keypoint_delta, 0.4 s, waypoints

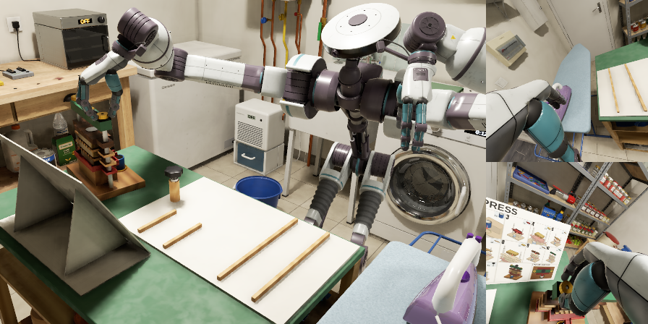R -383 419 1152, 0 100 1, -96 0 -27, 25, tips 21 35 153, 33 81 155, 9 81 154. L 412 398 996, 0 100 0, 18 0 98, 119, tips 21 14 152, 30 -130 154, 6 -130 154. Camera 684, 1 44 90, 100 -3 0

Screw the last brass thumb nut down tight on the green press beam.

R498501502483499535519499460t500495500i500505500m500506500 L500500500
